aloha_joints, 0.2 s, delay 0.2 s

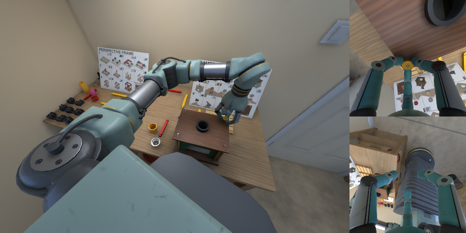R joints 4 124 -8 108 -68 89 -19, 336 -428 322, 0 29 -96, -100 0 0, 49, tips 0 -33 147, 28 16 147, -28 16 146. L joints 84 18 -76 94 -141 127 142, 500 45 179, 0 0 -100, -38 93 0, 21, tips 0 18 146, 16 -9 146, -16 -9 146. Torso joints 329. Base. Head 35 50. Camera 88 42 599, 52 37 -77, 57 -82 0
[1.464, 0.314, -1.334, 1.642, -2.455, 2.225, 2.472, 0.15, 0.000, 0.018, 0.146, 0.016, -0.009, 0.146, -0.016, -0.009, 0.146, 0.069, 2.158, -0.134, 1.887, -1.179, 1.555, -0.332, 0.35, 0.000, -0.033, 0.147, 0.028, 0.016, 0.147, -0.028, 0.016, 0.146, 0.329, 0.000, 0.000, 0.000, 0.611, 0.874]

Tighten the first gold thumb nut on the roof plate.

[1.577, 0.327, -1.499, 1.637, -2.236, 2.017, 1.527, 0.04, 0.000, 0.011, 0.143, 0.008, -0.005, 0.142, -0.008, -0.004, 0.142, 0.069, 2.158, -0.134, 1.887, -1.180, 1.555, -0.332, 0.35, 0.000, -0.032, 0.147, 0.028, 0.016, 0.147, -0.028, 0.016, 0.146, 0.329, 0.000, 0.000, 0.000, 0.611, 0.874]
